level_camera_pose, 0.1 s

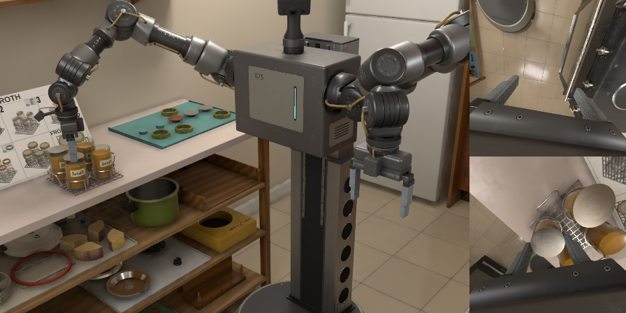R -540 681 1656, 0 100 0, -30 0 95, 64. L 288 573 1069, 0 100 0, 70 0 -71, 110. Base. Camera 801, -1 39 92, 100 4 0
R365670664500600500470500595064 L572643517500600500570500429110 B500500500

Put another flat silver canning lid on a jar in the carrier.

R365670664500600500470500595076
